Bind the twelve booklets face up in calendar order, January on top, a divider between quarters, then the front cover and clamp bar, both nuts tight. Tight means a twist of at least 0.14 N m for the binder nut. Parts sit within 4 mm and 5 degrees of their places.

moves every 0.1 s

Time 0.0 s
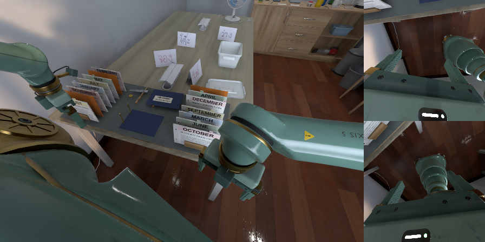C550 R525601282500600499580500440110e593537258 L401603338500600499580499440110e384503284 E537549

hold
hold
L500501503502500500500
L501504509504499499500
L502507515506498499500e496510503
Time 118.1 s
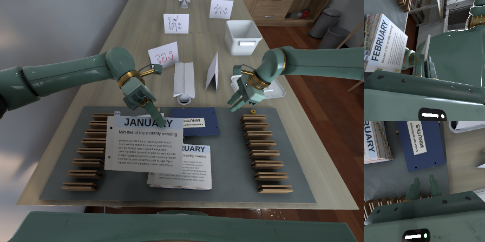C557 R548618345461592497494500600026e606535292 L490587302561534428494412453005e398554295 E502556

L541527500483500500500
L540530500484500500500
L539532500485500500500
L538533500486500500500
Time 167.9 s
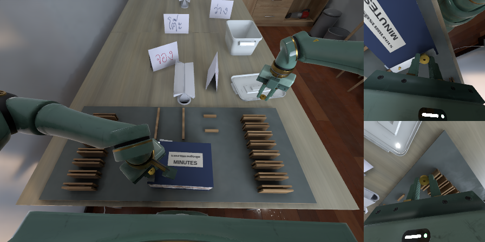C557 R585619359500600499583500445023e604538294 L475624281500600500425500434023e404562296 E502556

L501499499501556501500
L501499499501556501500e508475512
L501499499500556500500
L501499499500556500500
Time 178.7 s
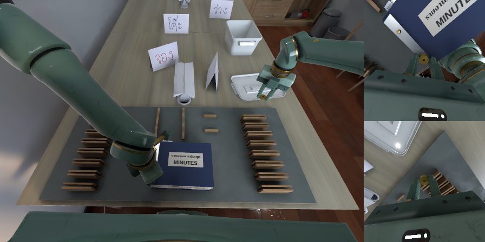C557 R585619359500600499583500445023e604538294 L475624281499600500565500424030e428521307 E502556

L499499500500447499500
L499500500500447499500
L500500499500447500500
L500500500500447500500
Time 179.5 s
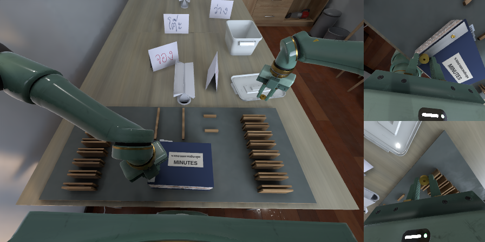C557 R585619359500600499583500445023e604538294 L475624281500600500576500565030e412541304 E502556

L499500500500448500500
L499500499500447500500
L500500499500447499500
L500500500500447499500
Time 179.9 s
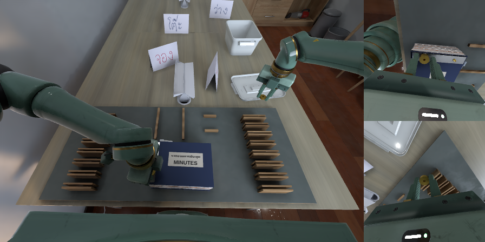C557 R585619359500600499583500445023e604538294 L475624281500600499507501600030e407551301 E502556

L500500500500448500500
L500500500500448500500
L500500499500447500500
L500500499500447500500
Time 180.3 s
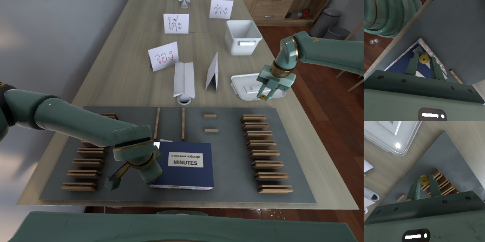C557 R585619359500600499583500445023e604538294 L475624281500600499435501576030e405560297 E502556

L500499499500447499500e497516492
L500499500500448499500e498506496
L500500500500448500500e500502499
L500500500500447500500e501500500
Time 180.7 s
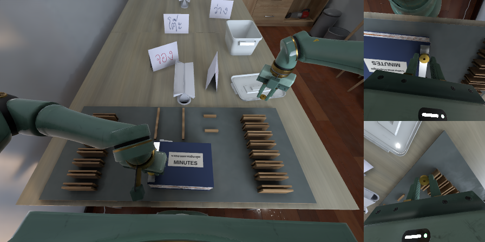C557 R585619359500600499583500445023e604538294 L475624281500600500400501507030e404564295 E502556

L500500499500447500500e500501500
L500500499500447500500e500500500
L500500499500447500500e500499501
L500499500500447499500e500500500
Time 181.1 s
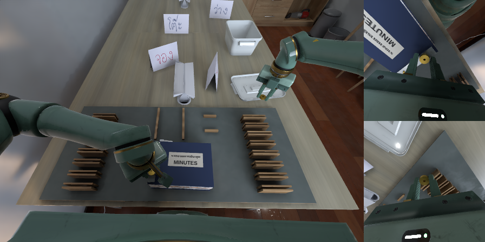C557 R585619359500600499583500445023e604538294 L475624281500600500424500435030e404564295 E502556

L500499500500451499500e499504498
L499500500500469500500
hold
hold
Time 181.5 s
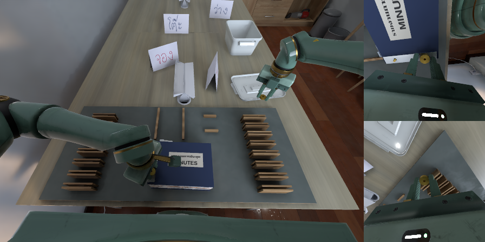C557 R585619359500600499583500445023e604538294 L475624281500600500463500407030e404565294 E502556

hold
L501500499500503500488
L501500499500509500500
L500500499500526500500
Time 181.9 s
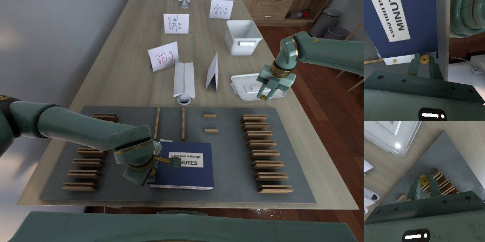C557 R585619359500600499583500445023e604538294 L475624281500600500457500410024e404565294 E502556

L500500500500544500500
L501500500500552500500
L501500500501553501500
L501500500501554501500e508476512
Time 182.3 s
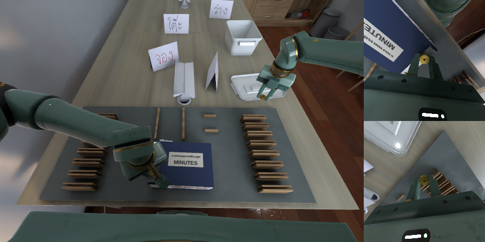C557 R585619359500600499583500445023e604538294 L475624281500600500409500459024e406557298 E502556

L501499500500554500500
L501499499500553500500
L501499499501553500500
L501499499501553500500
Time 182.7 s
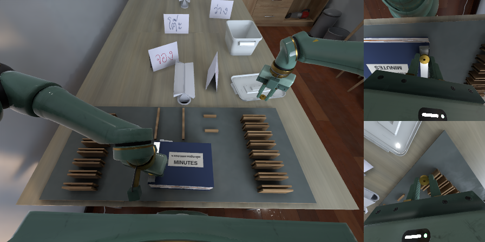C557 R585619359500600499583500445023e604538294 L475624281500600500407500536024e409548302 E502556

L501499499501554500500e512475508
L501499499500553500500
L501499499500553501500
L501499499501553501500
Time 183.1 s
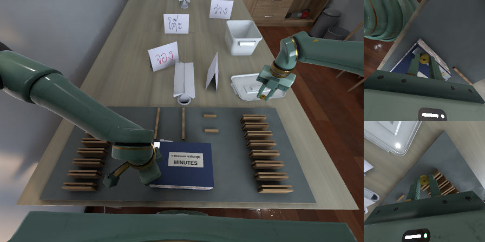C557 R585619359500600499583500445023e604538294 L475624281500600499460500592024e414538305 E502556

L501499499501553500500
L501499499500553500500e517475504
L501499499500554500500
L501499499500554500500
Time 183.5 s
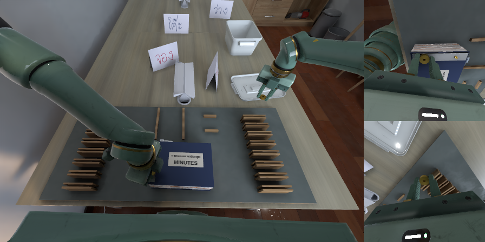C557 R585619359500600499583500445023e604538294 L475624281500600500537500593024e421528307 E502556

L501499499501554500500
L501499499501553500500
L501499499501553501500e518483500
L501499499500553501500e508493500
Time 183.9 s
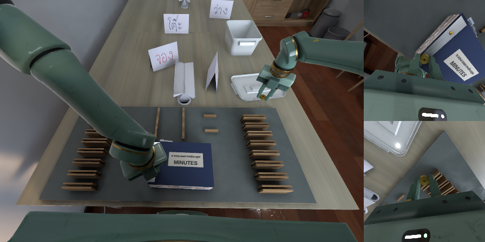C557 R585619359500600499583500445023e604538294 L475624281500600500592500539024e429519307 E502556

L501499499500553500500e502496500
L501499499500554500500e500499500
L501499500501554500500e504498499
L501499500501553500500e501497500
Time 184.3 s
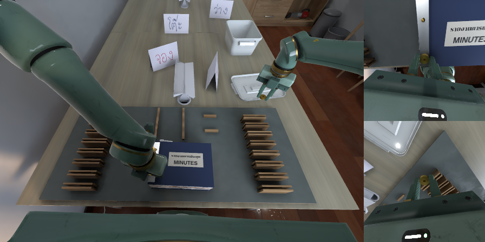C557 R585619359500600499583500445023e604538294 L475625281500600500592500461024e431518307 E502556

L501499500501553500500e499501500
L501499499500553500500e500499500
L502499499500550500500
L502499499501531500500
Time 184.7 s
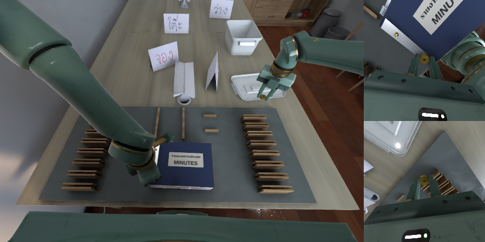C557 R585619358500600499583500445023e604538294 L475624281500600500539500408024e433516306 E502556

L502499499501511500500
hold
hold
L501499499500500500514
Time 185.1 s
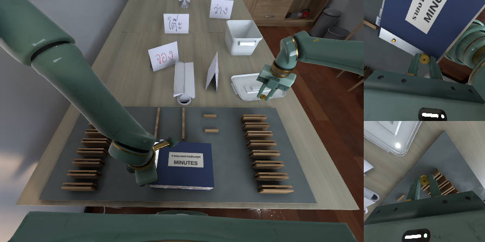C557 R585619359500600499583500445023e604538294 L475624281500600500529500404024e434515306 E502556

L501499499500500500506
hold
hold
L500500500500487500500
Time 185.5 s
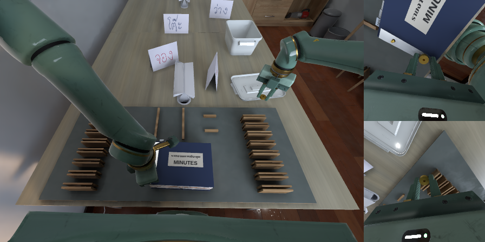C557 R585619359500600499583500445023e604538294 L475624281500600500529500404030e434515306 E502556

L500500500500467499500
L500499500500452499500
L500499500500448500500
L500500500500447500500
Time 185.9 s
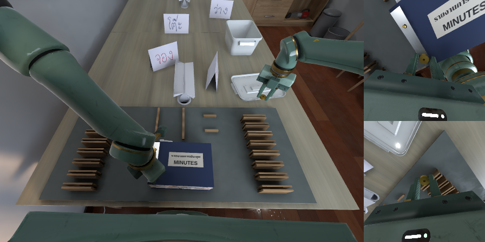C557 R585619359500600499583500445023e604538294 L475624281500600500579500438030e426522307 E502556

L500500500500447499500
L499500499500447499500
L499500499500447499500
L500500500500448500500
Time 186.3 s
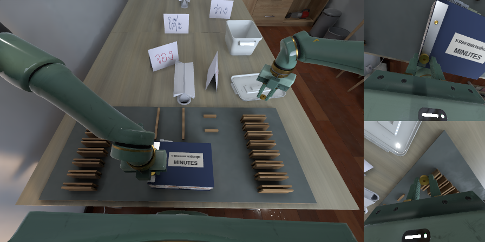C557 R585619359500600499583500445023e604538294 L475624281500600500599500513030e418533306 E502556

L500500500500448500500
L500500500500447499500
L499500499500447499500
L499500499500447499500
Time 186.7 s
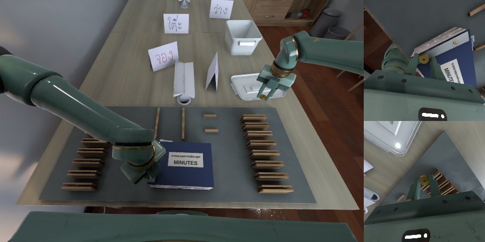C557 R585619359500600499583500445023e604538294 L475624281500600500561501579030e412542304 E502556

L500500500500448499500
L500500500500459500500
L500500499500480500500
hold
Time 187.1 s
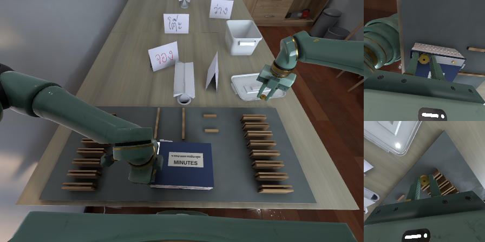C557 R585619359500600499583500445023e604538294 L475624281500600499509501600030e408549301 E502556

hold
hold
L500499500500501500470
hold
hold
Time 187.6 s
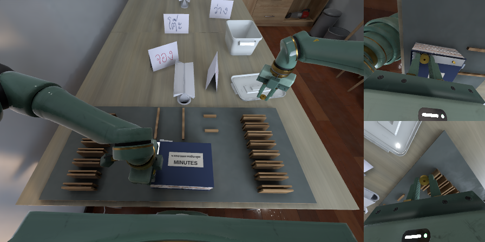C557 R585619359500600499583500445023e604538294 L475624281500600499509501600022e408549302 E502556

hold
L500500500500510500500
L500500499501530500500
L500500499501544500500
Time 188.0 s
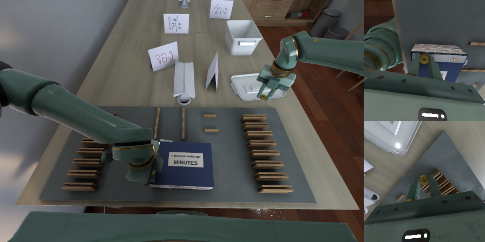C557 R585619359500600499583500445023e604538294 L475624281500600500529500596022e409547302 E502556

L500500499500548501500
L501500499500548501500
L501500499500549501500
L501500499500546500500
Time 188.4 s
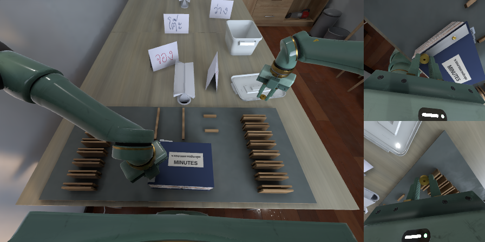C557 R585619359500600499583500445023e604538294 L475624281499600500584501554022e414538305 E502556

L501500499501540500500
L500499500501530500500
L500499500500515500500
hold
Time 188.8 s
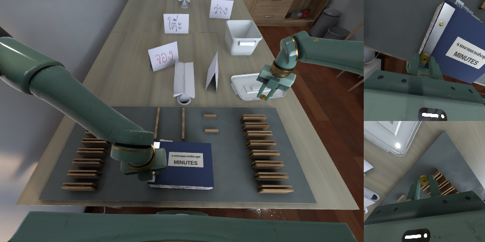C557 R585619359500600499583500445023e604538294 L475624281500600500599500514024e417533306 E502556

L501499500500501500500
hold
hold
L501499500500500500514
L500499500500500500512
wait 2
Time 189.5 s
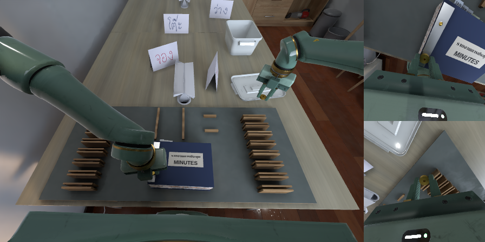C557 R585619359500600499583500445023e604538294 L475624281499600500599501514024e418533306 E502556

hold
hold
hold
L500500499
Le494508499
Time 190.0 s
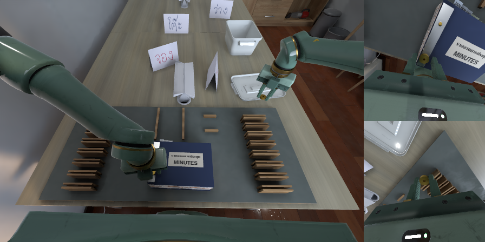C557 R585619359500600499583500445023e604538294 L475624281499600500599501514036e418533306 E502556

Le486523495
Le480533492
Le481535490
Le484534489
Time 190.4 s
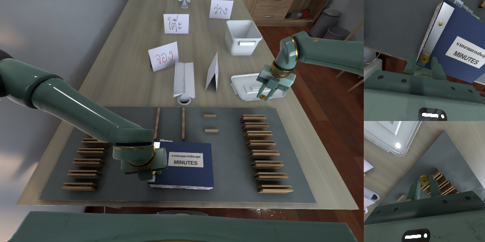C557 R585619359500600499583500445023e604538294 L475624281500600499599501513036e411545303 E502556

R499499499 L500499500501500500500e486531489
R491499495500494500500 L499491500e491516493
R481498490500486500500 L497481501
R469497484500482500500 L485481507
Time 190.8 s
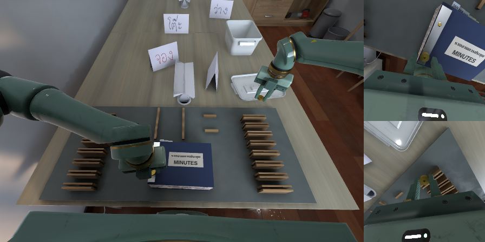C557 R581619357500600500588500453023e604537293 L475620281500600500599500513036e406551300 E502556

R459498479500482500500 L469486514
R453498477500482500500 L458493519
R452497476500482500500 L454497521
R453498476500482500500e489492507 L454499521
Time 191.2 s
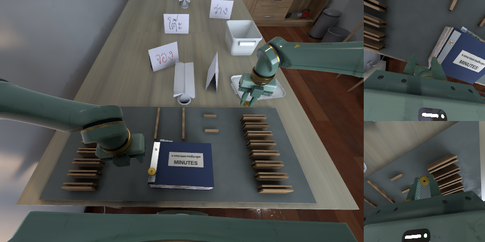C557 R562618347500600500598500479023e603534294 L459617289500600500599500513036e389544290 E502556

R454498476500482500500 L455499522
R453497477500482500500 L455499522
R453498476499482500500 L454499521
R453498476499482500500 L454499521
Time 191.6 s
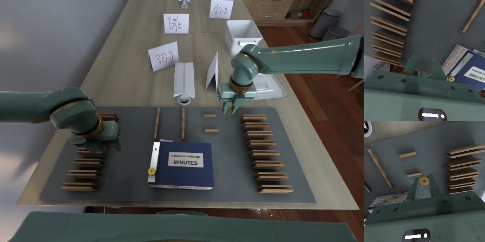C557 R545617338501600500600499502023e595532299 L442616297501600500599499513036e374539274 E502556

R453498477500482501500 L455499521
R453497477500482501500 L455499522
R454497476500482500500 L456499521
R454497476500482500500 L463499517
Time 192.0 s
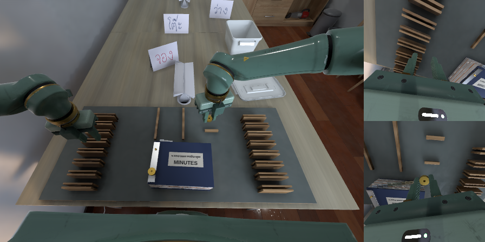C557 R522616327501600500595499532023e583531303 L420616307501600500599499513036e368538262 E502556

R453498476500482500500 L473499512
R453498477500482500500 L486499507
R454498477500482501500 L495499503
R454498477499482501500 L499500500
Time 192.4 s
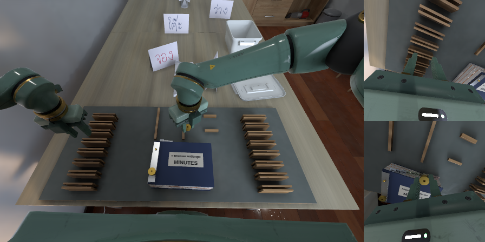C557 R502616317501600500583499556023e567531306 L413616310501600500599499513036e367537259 E502556

R453498476500482500500
R453498476500482500500
R455498477500482501500
R463498481500482501500
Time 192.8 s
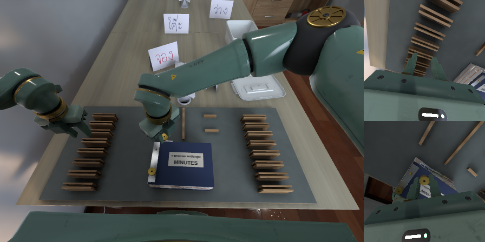C557 R483615307501600500565500576023e549531306 L413616310500600500599500513036e367537259 E502556

R473498485500483500500
R485498492500489500500
hold
hold
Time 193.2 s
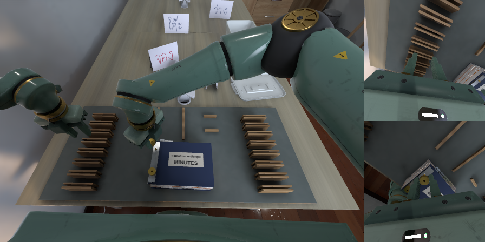C557 R475614303501600500551500586023e541531304 L413616310500600500599500513036e367537259 E502556

hold
R500500499
hold
hold
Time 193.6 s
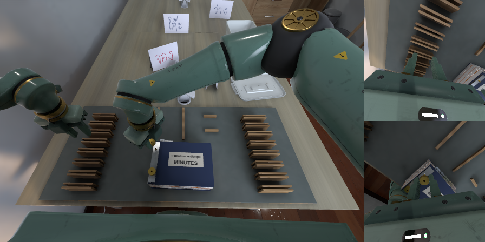C557 R475615303500600500551500586023e541531304 L413616310500600500599500513036e367537259 E502556

hold
R502506499
R503513497
R503517497
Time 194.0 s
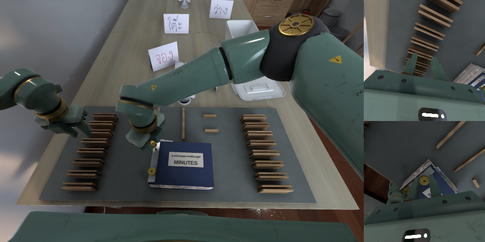C557 R476618302501600500551500586023e541533304 L413616310500600500599500513036e367537259 E502556

R503516497
R502512498
R501507499
R500505499
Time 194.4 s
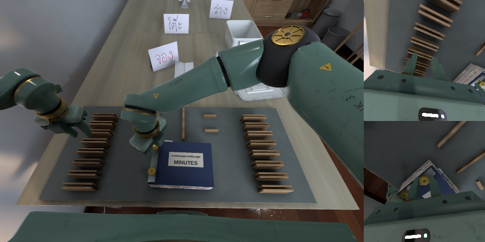C557 R476623302500600500551500586023e541536304 L413616310500600500599500513036e367537259 E502556

R500504499
hold
hold
R500501499500522500505
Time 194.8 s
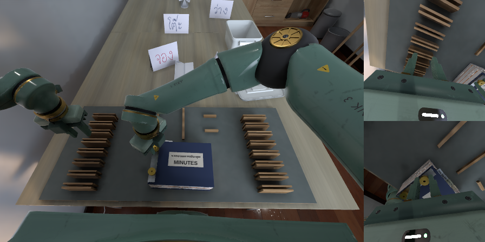C557 R476624302500600500554500584022e541537304 L413616310500600500599500513036e367537259 E502556

R500501500500544500500e506511501
R500501500500552501500
R500500499500553501500
R500500499500554501500
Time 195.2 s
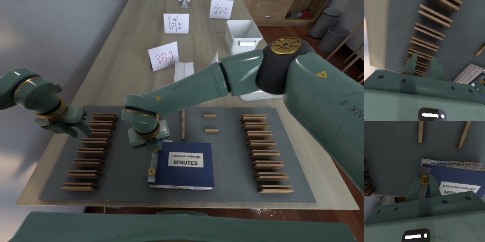C557 R476624302501600500597499523023e543541305 L413616310500600500599500513036e367537259 E502556

R500500499500554501500
R500500499500553501500
R500500499500553501500e506515499
R500500500500553501500
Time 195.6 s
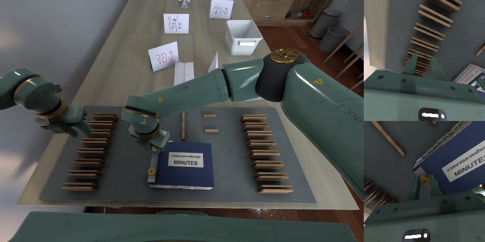C557 R476624302501600500585499448023e545545305 L413616310500600500599500513036e367537259 E502556

R499500500500554501500
R499500500500554501500
R499500500500553501500
R499500500500553501500e506518497
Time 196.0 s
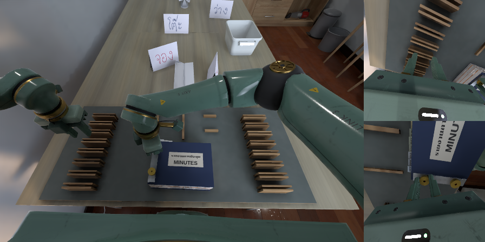C557 R476624302501600500523499403023e546551304 L413616310500600500599500513036e367537259 E502556

R499500500500553501500
R499500500501553501500
R499500501501553501500
R499500501500553501500
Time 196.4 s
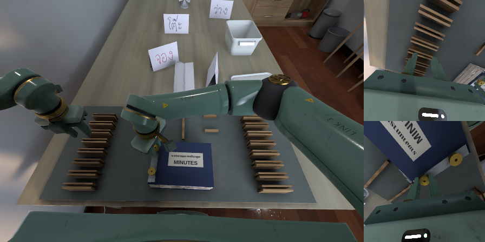C557 R476624302500600500448500415023e548558303 L413616310500600500599500513036e367537259 E502556

R499500501500553501500
R499500501501553501500
R499500501501553501500e501505498
R500500501500553501500e501500500
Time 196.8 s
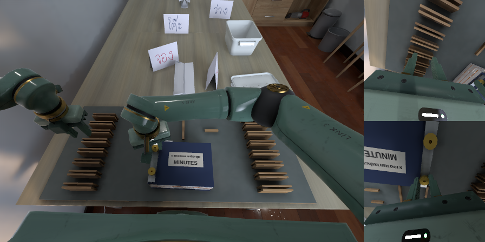C557 R476624301500600500403500477023e548562301 L413616310500600500599500513036e367537259 E502556

R500500501500553501500e500500500
R500500501500553501500e500501500
R500500501500553500500e500501500
R500500501501553500500e500501500
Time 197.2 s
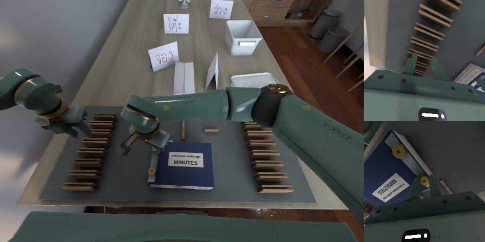C557 R476624301500600500415500553023e548562301 L413616310500600500599500513036e367537259 E502556

R500500501501553500500e500499500
R500500501500553501500e500498501
R500500501500553501500
R501500501500552500500
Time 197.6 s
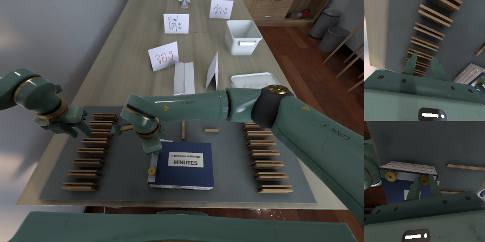C557 R476624301500600500477500597023e548563301 L413616310500600500599500513036e367537259 E502556

R501499501500553500500
R501499501500553501500
R500499500500549501500e500518491
R500499500500531500500
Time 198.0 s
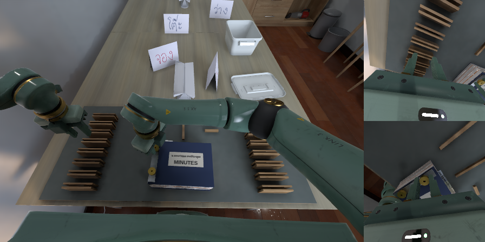C557 R476624302500600500548500588023e548570298 L413616310500600500599500513036e367537259 E502556

R500499500500511500500
hold
R500499500500500500500
R500500500500500500515
